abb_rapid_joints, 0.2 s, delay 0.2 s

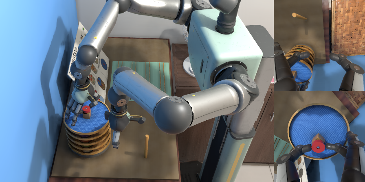R joints 107 5 -116 77 -71 22 129, 585 -17 228, 0 0 -100, 84 54 -1, 34, tips 0 -28 129, 23 80 145, 0 24 130, -23 78 145. L joints 118 34 -117 119 -70 14 60, 464 161 250, 0 0 -100, 36 93 0, 50, tips 0 35 131, 23 -103 129, 0 -33 132, -23 -103 129. Torso joints 854. Camera 559 983 1332, -13 -69 -71, -99 16 2
T_ROB_R: MoveAbsJ [107.5,5.0,-115.7,76.5,-70.5,22.4,128.8], vmax, fine, tool0;
T_ROB_R: g_MoveTo 34.2;
T_ROB_R: Set_thumb [0.0,-28.4,128.9];
T_ROB_R: Set_index [23.0,79.9,144.6];
T_ROB_R: Set_middle [0.0,23.5,130.3];
T_ROB_R: Set_ring [-23.0,78.0,145.2];
T_ROB_L: MoveAbsJ [117.5,34.4,-117.1,118.5,-69.8,14.3,60.2], vmax, fine, tool0;
T_ROB_L: g_MoveTo 50.1;
T_ROB_L: Set_thumb [0.0,35.0,130.6];
T_ROB_L: Set_index [23.0,-102.6,129.3];
T_ROB_L: Set_middle [0.0,-32.9,132.0];
T_ROB_L: Set_ring [-23.0,-102.6,128.8];
Set_torso [854.3];

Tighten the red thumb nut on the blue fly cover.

T_ROB_R: MoveAbsJ [112.9,2.7,-124.7,79.9,-60.8,27.8,83.5], vmax, fine, tool0;
T_ROB_R: g_MoveTo 38.1;
T_ROB_R: Set_thumb [0.0,-29.3,128.9];
T_ROB_R: Set_index [23.0,94.8,135.3];
T_ROB_R: Set_middle [0.0,26.5,130.3];
T_ROB_R: Set_ring [-23.0,95.8,133.9];
T_ROB_L: MoveAbsJ [117.4,34.4,-117.1,118.5,-69.8,14.1,60.2], vmax, fine, tool0;
T_ROB_L: g_MoveTo 50.5;
T_ROB_L: Set_thumb [0.0,34.6,131.0];
T_ROB_L: Set_index [23.0,-102.8,129.2];
T_ROB_L: Set_middle [0.0,-32.8,132.1];
T_ROB_L: Set_ring [-23.0,-102.7,128.7];
Set_torso [855.1];
